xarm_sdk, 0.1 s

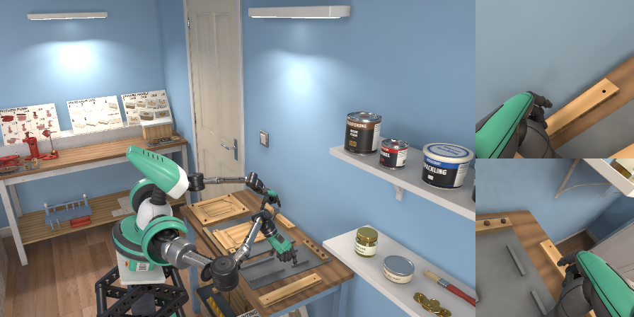R 559 -314 84, 4 10 -99, 55 -83 -6, 72, tips 15 -12 123, 15 106 123, 6 44 74, -10 40 66, -21 39 59. L 711 115 71, 1 0 -100, -99 -10 -1, 72, tips 15 12 123, 15 -106 124, 6 -44 74, -10 -40 66, -22 -39 59. Base. Camera -81 -1460 1089, 33 86 -38, 93 -37 -2
right.set_servo_cartesian([559.2, -313.7, 83.5, -176.4, -5.2, 33.1])
right.set_gripper_position(634)
right.move_thumb(15.0, -12.0, 123.0)
right.move_index(15.1, 105.5, 123.4)
right.move_middle(6.0, 43.5, 74.3)
right.move_ring(-10.2, 40.5, 65.7)
right.move_little(-21.0, 38.6, 59.3)
left.set_servo_cartesian([711.5, 115.2, 71.1, -179.2, -0.1, -84.2])
left.set_gripper_position(638)
left.move_thumb(15.3, 12.2, 122.6)
left.move_index(15.0, -105.9, 123.6)
left.move_middle(5.9, -43.9, 74.1)
left.move_ring(-9.9, -40.4, 66.4)
left.move_little(-21.7, -39.3, 59.4)
base.move(0.0, 0.0, 0.0)

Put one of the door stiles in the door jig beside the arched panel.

right.set_servo_cartesian([553.9, -340.8, 80.0, -177.3, -3.9, 26.6])
right.set_gripper_position(632)
right.move_thumb(15.1, -12.3, 123.2)
right.move_index(15.6, 105.7, 123.6)
right.move_middle(6.2, 43.8, 74.2)
right.move_ring(-10.2, 40.4, 65.8)
right.move_little(-20.8, 38.7, 59.4)
left.set_servo_cartesian([711.7, 115.3, 72.6, -179.1, -0.2, -84.2])
left.move_thumb(15.4, 12.3, 122.6)
left.move_index(15.7, -105.1, 123.8)
left.move_middle(5.9, -43.9, 74.0)
left.move_ring(-9.9, -40.5, 66.4)
left.move_little(-21.5, -39.4, 59.3)
